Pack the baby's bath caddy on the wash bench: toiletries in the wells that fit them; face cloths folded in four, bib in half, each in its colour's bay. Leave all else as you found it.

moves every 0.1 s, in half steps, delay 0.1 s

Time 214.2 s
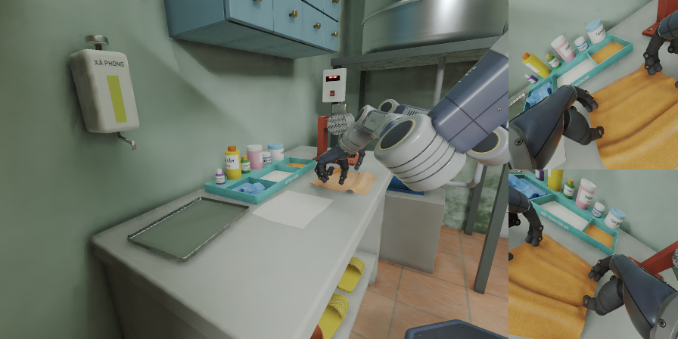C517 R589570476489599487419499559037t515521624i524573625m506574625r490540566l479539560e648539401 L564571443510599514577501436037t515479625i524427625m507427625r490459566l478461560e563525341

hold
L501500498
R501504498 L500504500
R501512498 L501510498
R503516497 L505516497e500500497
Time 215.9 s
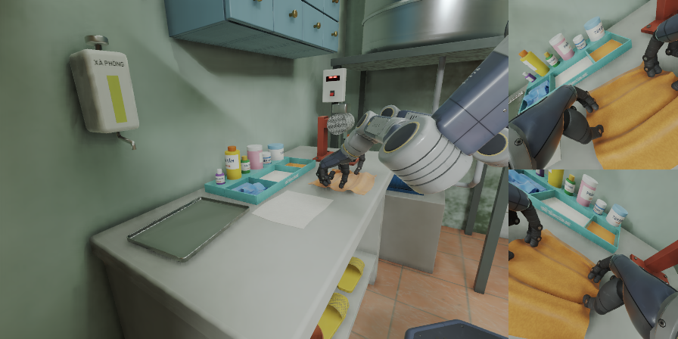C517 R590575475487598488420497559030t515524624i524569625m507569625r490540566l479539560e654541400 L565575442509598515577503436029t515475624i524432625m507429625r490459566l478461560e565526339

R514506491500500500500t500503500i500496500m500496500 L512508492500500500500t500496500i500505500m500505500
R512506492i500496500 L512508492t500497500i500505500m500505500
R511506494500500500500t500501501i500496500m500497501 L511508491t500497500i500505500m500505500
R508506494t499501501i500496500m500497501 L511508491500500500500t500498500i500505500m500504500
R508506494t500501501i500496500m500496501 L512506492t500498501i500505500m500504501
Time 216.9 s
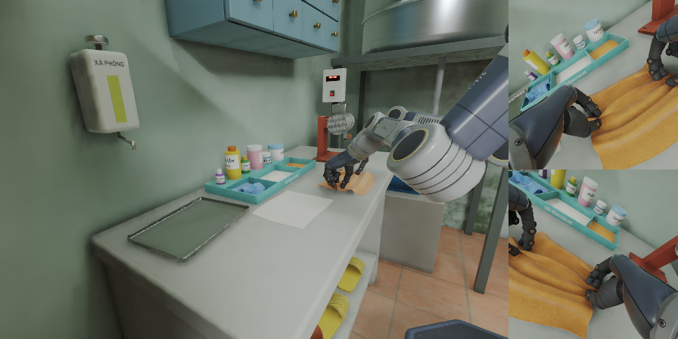C517 R593575473486598489420496559006t516535624i524556625m507557625r490540566l479539560e662543400 L568575439508598516576504436002t515462625i524447626m506442625r490459566l478461560e566528337

Rt499504500i500495500m500496501 Lt500495500i500506499m500504501
Rt499505500i500494500m500496501 Lt500494500m500504501
Rt500506500i499494499m500496501 Lt500493499m500505500
Rt500507500i499495499 Lt500497499m500505500
R504510498t500507498m499498500 Lm500506500
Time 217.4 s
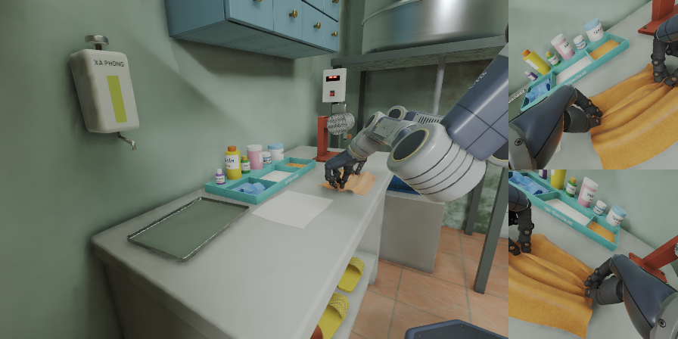C517 R593575473486598489420495559000t516537626i524551626m507552625r490540566l479539560e661543400 L568575439508598516576504436000t515461626i526450626m507447626r490459566l478461560e566528337

Rt501516494i498492497m499494497r500500498l500500498 Lm500506500
Rt501523490i496488495m499490495r500500497l501500497 Lt500492498i498505499m499502499
Rt502525490i496488495m499490495r500500497 Lt501483494i497507497m499505496r500500498l501500498
Rr500500497l501501497 Lt502476491i496511496m499508495r500500497
Rr500500497 Lt503475490i495512495m499510495r500500497l501500497
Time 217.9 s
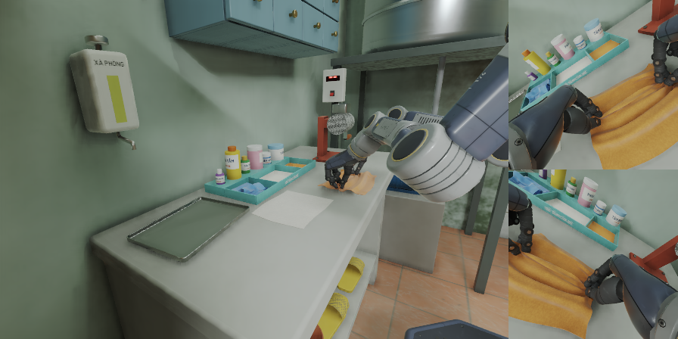C517 R593575472486598489420496559000t516539625i525549625m506551625r490540563l479539557e662543400 L568575439508598516576505436000t515461625i525450625m507448625r490459565l479461559e566528337

Rr500500497l500500498 Lr500500497l501500497
R503506500i495490496r500500497l500500498 L504506498r500500497
R503492500t502523491l500500498 L504492498t503477491r500500497l500500498
R503474500498500499500r500501497l500501498 L505474497r500500497l500500498
R503458497498500499500t502519493i497493497m500492496l500501498e464492495 L503458497498500499500t503477491l500500498e483486507
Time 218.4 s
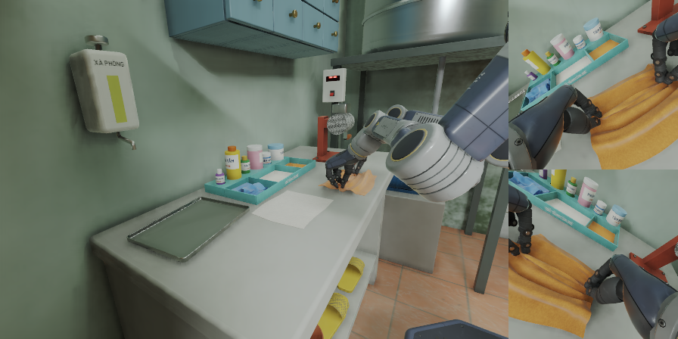C517 R593572472487598488420497559000t514540625i523547624m506552625r490540559l479540553e660542400 L569572439508598516576504436000t514460625i524450626m507448625r490460560l479461555e566528337

R505452494t502513496i499496499m500494498r500501498e464490495 L505454497t502483494i497509496m499507497r500499497l500499498e481482510
R511446491t502512496i499497499m500495498r500501499l500501499 L510448495t502488496i498507497m499505498l500499498
R513442488498498499500t502512496 L514442493
R516438488r499501499 L516438490r499499499l500499499
R519438487t502514495i499495498r499501499 L516440488
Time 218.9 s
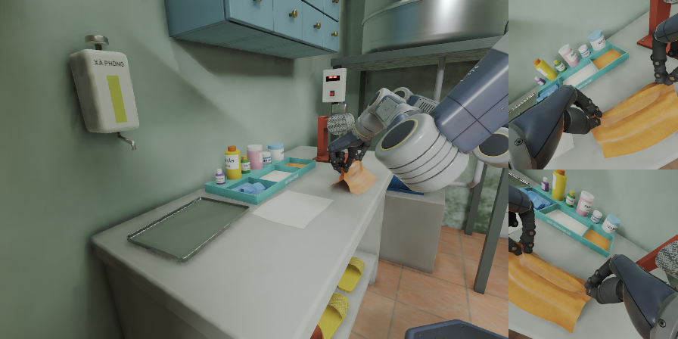C517 R595559470488598487419498559000t514539625i523547625m506552625r490542557l478542551e654541399 L571559438509598515577503436000t514461625i524450625m506448626r490459557l479460552e563525339

R518448489t502513496r500501499 L513450488t502487495r500499499l500499499e485484511
R512462492t502514495m499494497 L511462488t502488496r500499499l500499499
R505478494500500500500t501511496i499498499m499494497 L507480492
Rt501510497m500495498
hold
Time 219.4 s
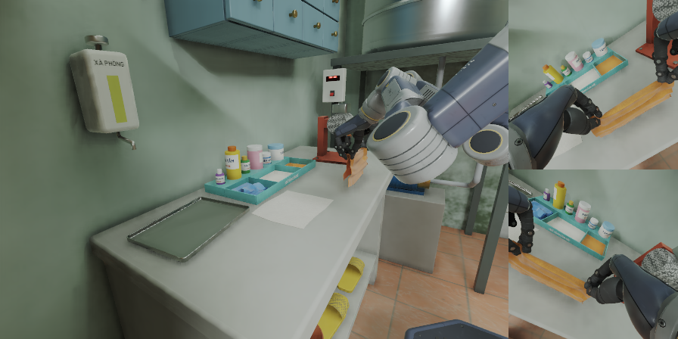C517 R598548468488598487419498559000t514541625i523547624m506552626r490543556l478542551e648539400 L573549436509598515577503436000t514461625i524450625m506448625r490457556l478458551e560522341

hold
L501498498
hold
hold
hold
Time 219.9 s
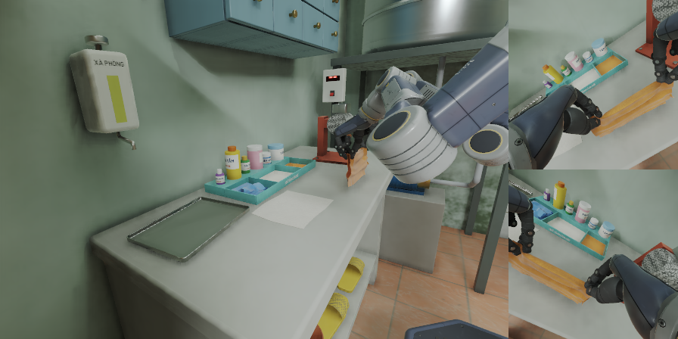C517 R598548468488598487419498559000t515541625i524547625m507552626r490543556l478542551e648539400 L573549436509598515577503436000t514461625i524450625m506448625r490457556l478458551e560522341

hold
hold
hold
hold
hold
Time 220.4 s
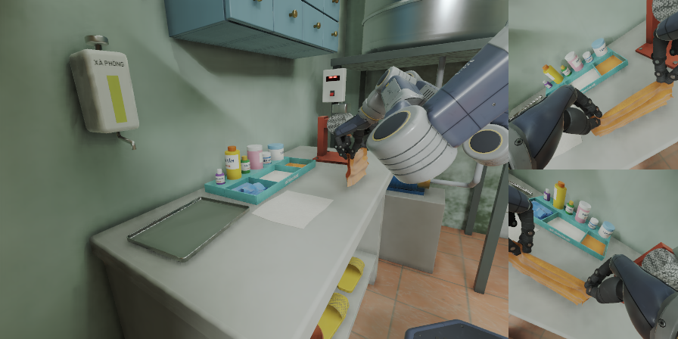C517 R598548468488598487419498559000t515541625i524547625m507552626r490543556l478542551e648539400 L573549436509598515577503436000t514461625i524450625m506448625r490457556l478458551e560522341

hold
hold
hold
hold
hold
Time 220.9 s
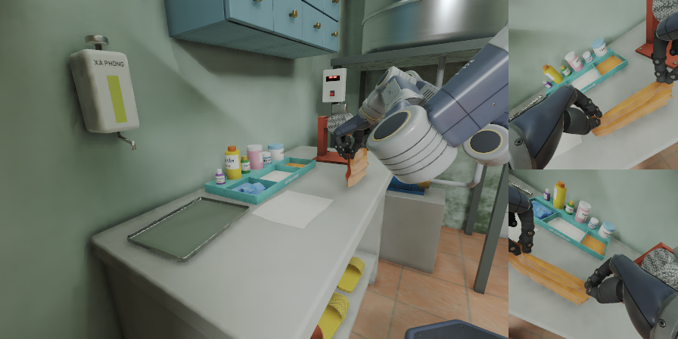C517 R598548468488598487419498559000t515541625i524547625m507552626r490543556l478542551e648539400 L573549436509598515577503436000t514461625i524450625m506448625r490457556l478458551e560522341

hold
hold
hold
hold
hold
R489506509 L489506509
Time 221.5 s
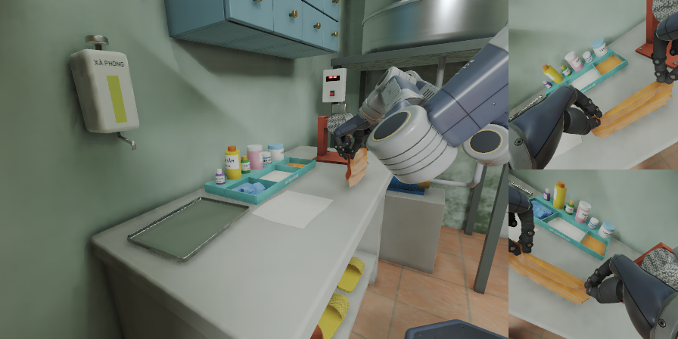C517 R598548468488598487419498559000t515541625i524547625m507552626r490543556l478542551e648539400 L573549436509598515577503436000t514461625i524450625m506448625r490457556l478458551e560522341

R479512518 L477514517
R473518522 L472518520
R470522522e475488504 L473518522
R473528522e478488504 L473524522500500500500
R473532522 L473532522
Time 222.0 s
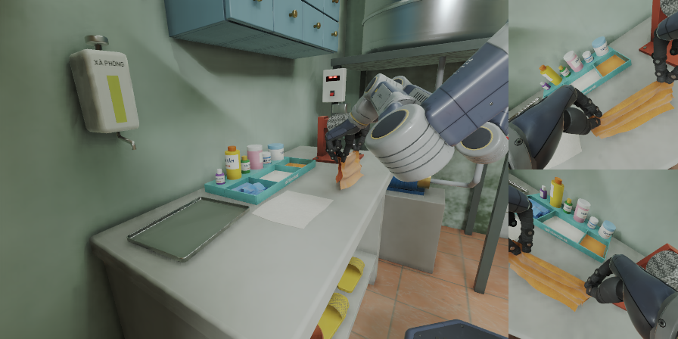C517 R592552473488598487419498559000t515541625i524547625m507552626r490543556l478542551e643537402 L567553440509598515577502436000t514461625i524450625m506448625r490457556l478458551e560521342

R472534523 L472536523500500500500t502486496
R470536522501500498500t501511496m499494497 L472538523t502484495i497508497m500506497
R470536522t501513495i498495498m499493497 L473536519500500500500t502483494i497509496m500507496e496494510
R473534522500502500500t502515494i498494498m499492496 L474534517500500497500t502481493i497510496m500508496
R477532517498500499500t502517494 L473532519t503479492i496511495m499509495
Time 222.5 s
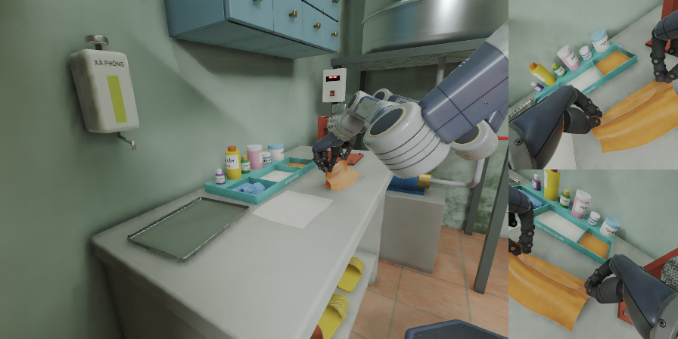C517 R583564481489598486419499559000t515541625i523547624m506552626r490543556l478542551e638535405 L558564447510599514576501435000t514460625i525450625m507448626r490457556l478458551e560520345

R478532516t502518493i498493497m499491495 L473532519t502481493i496510496m499508496
R479532518t502517494i498494498m499492496 L476532519500500500500t502479492i496511495m499509495
R481528518500502500500t502515494i498496498 L479528518t503478491i496512495m499510495
R485520514t502513496i498497499m500493497 L485518514500500500500
R491512508t502511496m500494497 L489510509t502480493i495510496m498509496
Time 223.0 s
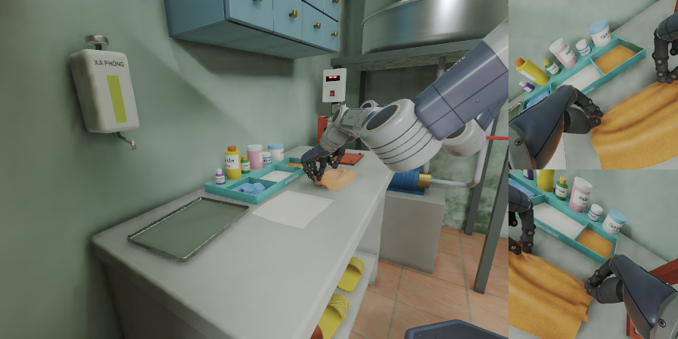C517 R577572485490598485419501559000t514541625i523546624m506552626r490543556l478542551e634533409 L552572452511598513576500435000t515460625i526451625m507448626r490457556l478458551e561520349

R495504503t501510497i499497499m500495498 Lt502482493i496509496m499508496
Lt501488496i497507497m500505497
R501498498 L501498498
hold
Ri499497499 L500500500i498507498m499505498
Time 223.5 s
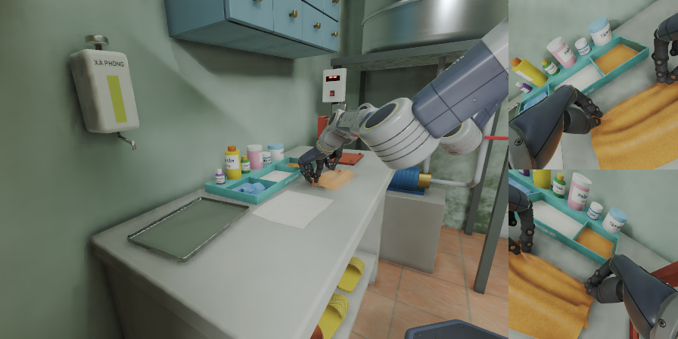C517 R576574487490598485419501559000t514541625i523547625m506552626r490543556l478542551e633532410 L550574454511598513576500435000t514460625i525450625m507448625r490457556l478458551e561519350

R495500503t501505498i500501500m500498498r500499502l500499501 L495498503t501493498i499503499m499501499r500501502l500501501
R491500508t501497499i502509501m500505499r500498506l500499503 L489496506t501502499i499494500m500495500r500501503l501502505
R492498506t500491499i501514501m500509499l501497506 L489496506t501508499i500487501m500490500r500502508l500501506
R495496503t500490500i500513500m500509500l501498507 L493496505t501509499i499487500m500491500r500501505l501501507
R497490500502500501500r500500502 L497488500502500501500t500507500i499492500
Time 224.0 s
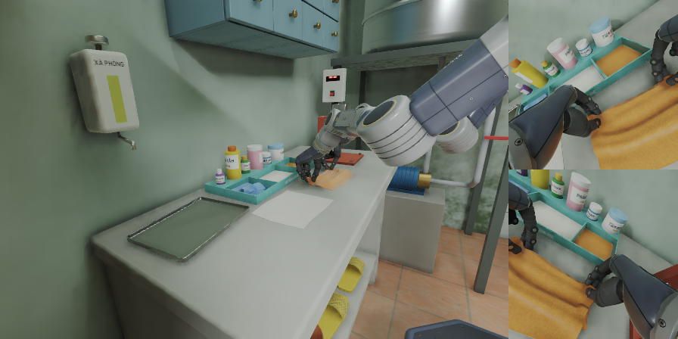C517 R574574488490598485419501559011t515534624i524559625m506560625r490541562l479539557e632531411 L548573455511598513576500435012t515466624i525440626m506439625r490460563l478460557e560518352

R501484498503500503500t500497500r500500502 L501482496503500503500i499498499r500500502
R509478492505500504500r500500502e501500490 L509478489502500504500r500500502
R516476488r500500502 L517478483502500504500r500500502
R512486489500500503500r500500502 L513486488r500500502
Rr500500502 Lt500499500e496496499
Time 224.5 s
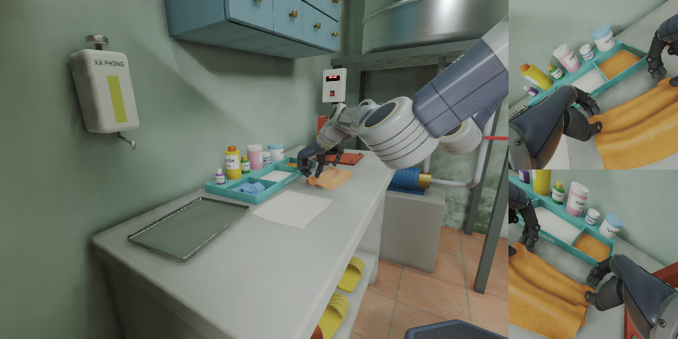C517 R575569487487598488419497559016t515531624i524562625m507563625r490540565l479539559e633532409 L550569453509598515576503436017t515469624i523438625m506437625r490460565l479461559e560519349

hold
hold
R520500480499500502500t500495500i500505500m500504500 L520502486503500500500t500505500i500495500m500495500
R540504463497500503500t500487500i500513500m500513500 L538504472504500498500t500513500i500487500m500487500
R546508460499500504500t500485500i500515500m500515500 L542506470504500498500t500515500i500485500m500485500
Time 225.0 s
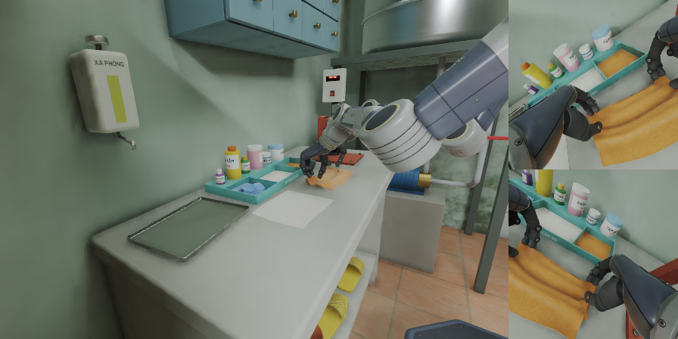C517 R578570484487598487420497559022t515528624i524565625m507565625r490540566l479539559e635533408 L552569451509598516576503436021t515471624i524435625m506434625r490460566l479461559e560520348

R539510465499498504500 L537510474504500498500m500490500
R524518479 L524520484e510514482
R511524491 L508524494e504506493
R504522498 L500522497500500500500e504504495
R503516500 L498516496
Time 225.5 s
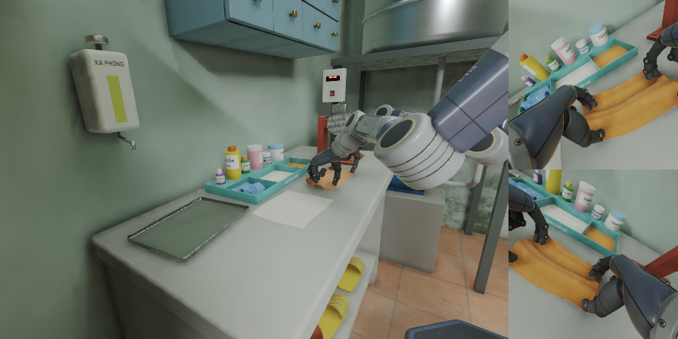C517 R585574478484598486419496559048t515515624i524578625m507579625r490540566l479539559e648539403 L559574447510598518576504436047t515484624i524422625m506422625r490460566l479461559e563525342

hold
L500506497
Lt499501500
Rt500499501
R500506500t500504501i500496500m500496500 Lt499495500i500504500m500504500
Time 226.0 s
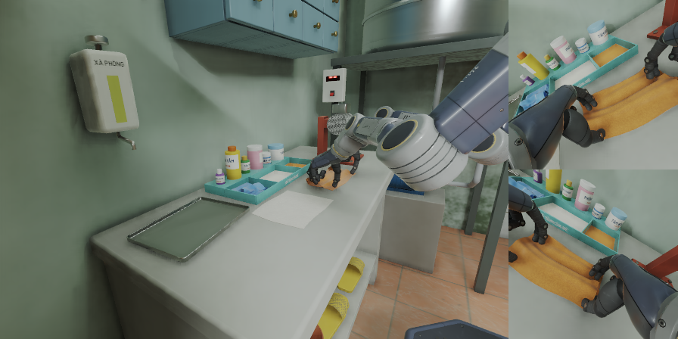C517 R585575478484598486419496559048t515516624i524578625m507579625r490540566l479539559e648539403 L559575447510598519576504436047t516484624i524422625m506422625r490460566l479461559e564526341

R496508502t500512500i500488500m500488500 L499506502i500510500m500505500
R490508505t500512500i500488500m500488500 L496508505i500504500m500505500
R488510508500502503500t500513500i500494500m500495500 L493508505t499496500i500504500m500505500
R488510508t500505500i500497500m500496500 L493508505t499496500i500503500m500505500
R493510505502500501500t499506499 L496508505
